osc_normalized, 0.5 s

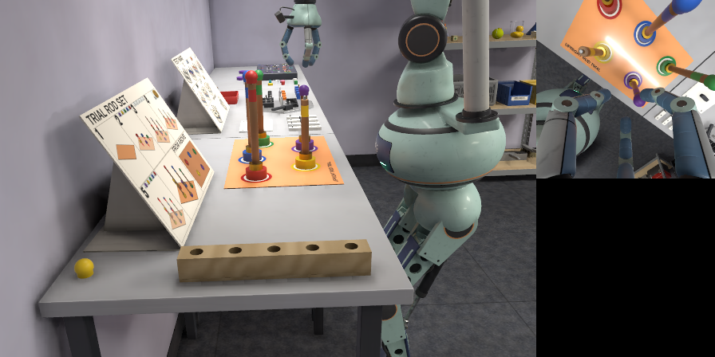R 282 -72 272, 6 3 -100, 18 -98 -2, 48, tips 0 -32 147, 28 16 147, -28 16 147. Base. Camera 382 1264 433, 1 -94 -35, -100 1 -4

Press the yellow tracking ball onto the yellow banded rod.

[0.000, 0.000, 0.000, 0.000, 0.000, 0.000, 0.32, 0.000, 0.000, 0.000, 0.000, 0.000, 0.000, 0.000, 0.000, 0.000, 0.074, 0.456, 0.000]
